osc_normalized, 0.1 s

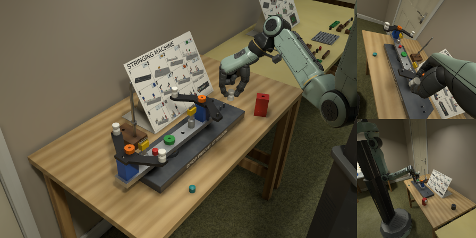R 416 193 232, 1 1 -100, 19 98 1, 5, tips 19 39 148, 21 75 149, 8 52 84, -14 49 75. Base. Camera -588 579 895, 79 -16 -59, -19 -98 1

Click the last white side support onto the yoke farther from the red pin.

[-0.061, 0.076, 0.003, -0.001, 0.000, 0.045, 1.00, 0.002, 0.012, -0.003, 0.001, -0.008, -0.002, 0.000, 0.000, 0.000, 0.000, 0.000, -0.007, 0.000, 0.000, 0.000]
